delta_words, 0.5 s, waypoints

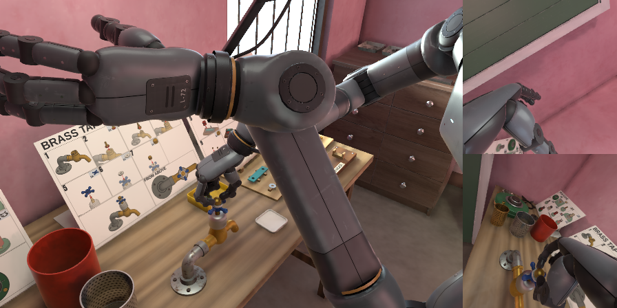R -32 551 640, 0 100 -2, -97 -1 -25, 4, tips 15 31 107, 25 58 109, 6 45 63, -13 42 57. L -158 96 332, -86 -17 49, 49 2 87, 96, tips 17 13 122, 29 -106 123, 6 -107 125, -18 -107 121. Base. Camera 721, 0 55 84, 100 0 0

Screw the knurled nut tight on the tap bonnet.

R right 3 tipaway 1 cw 40 tipright 1 close 4t506514494i499486491m500500500r500500500 L right 1 near 1 tipaway 0 B500500500
